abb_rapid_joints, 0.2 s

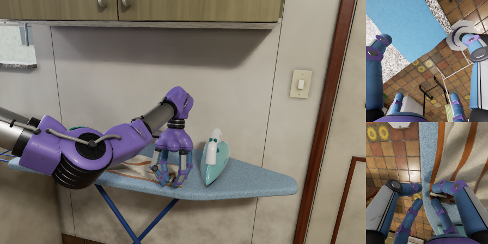R joints 24 52 68 105 -149 96, 470 -687 905, -24 3 -97, 58 -80 -17, 37, tips 0 -29 179, 29 0 178, 0 28 178, -28 0 178. L joints -1 137 118 -70 81 -93, 444 406 1199, 0 0 -100, 0 -100 0, 195, tips 0 110 179, 110 0 179, 0 -110 179, -110 0 179. Camera -268 -806 1345, 95 11 -30, 13 -99 3
T_ROB_R: MoveAbsJ [23.9,52.1,68.0,105.1,-149.0,95.8], vmax, fine, tool0;
T_ROB_R: g_MoveTo 37.4;
T_ROB_R: Set_thumb [0.0,-28.8,178.7];
T_ROB_R: Set_index [28.7,0.2,178.4];
T_ROB_R: Set_middle [0.3,28.1,178.4];
T_ROB_R: Set_ring [-27.9,0.1,178.3];
T_ROB_L: MoveAbsJ [-1.4,137.2,117.7,-70.1,81.3,-93.4], vmax, fine, tool0;
T_ROB_L: g_MoveTo 195.4;
T_ROB_L: Set_thumb [0.0,109.8,178.8];
T_ROB_L: Set_index [109.9,0.0,178.8];
T_ROB_L: Set_middle [0.0,-109.9,178.8];
T_ROB_L: Set_ring [-109.9,0.0,178.8];

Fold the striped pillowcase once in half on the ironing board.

T_ROB_R: MoveAbsJ [23.5,52.5,68.1,105.5,-148.8,95.7], vmax, fine, tool0;
T_ROB_R: g_MoveTo 47.3;
T_ROB_R: Set_thumb [0.0,-33.9,178.7];
T_ROB_R: Set_index [34.2,0.2,178.4];
T_ROB_R: Set_middle [0.3,34.2,178.4];
T_ROB_R: Set_ring [-33.9,0.1,178.3];
